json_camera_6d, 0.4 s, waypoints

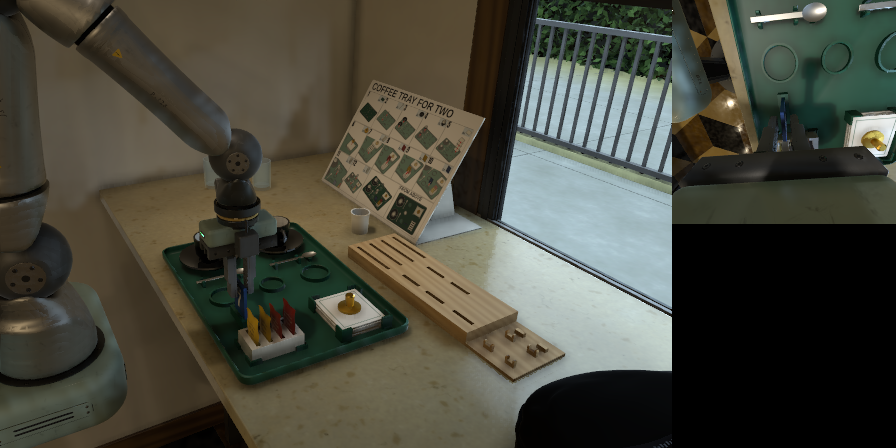R -155 102 922, -4 90 43, 87 -18 47, 17. Base. Camera 566, 3 -90 -43
{"arm": {"position": [-0.155, 0.102, 0.922], "rotation": [-0.498, -0.392, 0.773, 0.866, -0.183, 0.465], "gripper": 0.017}, "base": [0.000, 0.000, 0.000]}

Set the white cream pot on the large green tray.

{"arm": {"position": [-0.154, 0.091, 0.917], "rotation": [-0.498, -0.391, 0.774, 0.866, -0.183, 0.465], "gripper": 0.016}, "base": [0.000, 0.000, 0.000]}
